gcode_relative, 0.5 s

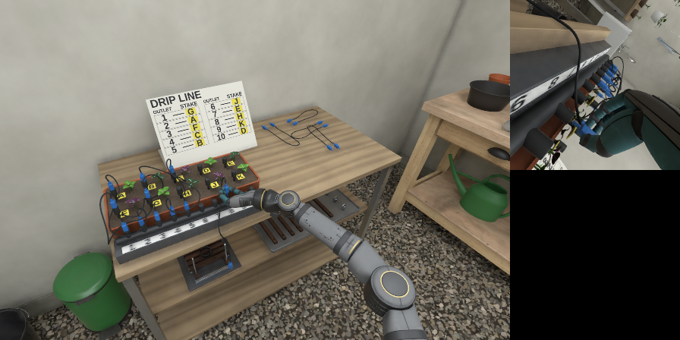R 765 95 945, 98 14 -15, -14 99 0, 8, tips 13 29 104, 18 49 105, 3 50 105. Base. Camera 147 273 1544, 71 -32 -63, -40 -91 0

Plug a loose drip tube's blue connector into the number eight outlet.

G91 G1 X-1.3 Y-0.4 Z-3.9 A0.0 B0.0 C0.0 S0.0
